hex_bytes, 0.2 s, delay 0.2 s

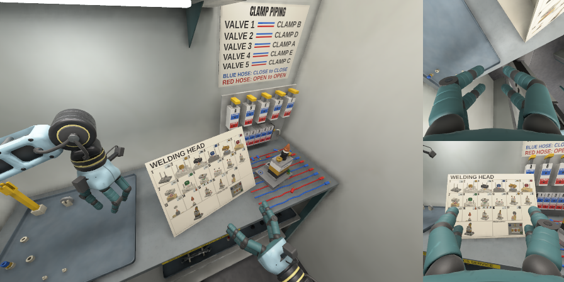R 113 464 206, -51 -7 86, 86 0 51, 112, tips 19 -66 131, 19 66 131, -19 66 131, -19 -66 131. L -274 382 216, -3 99 -12, 98 0 -19, 30, tips 19 23 131, 19 -23 131, -19 -23 131, -19 22 131. Base. Camera 1475, 0 62 78, 100 0 0

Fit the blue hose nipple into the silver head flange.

8008008008008008000008008008008008008008008008008008008007816518997F98007D5BBF800800800800800800800800800800800800800800800
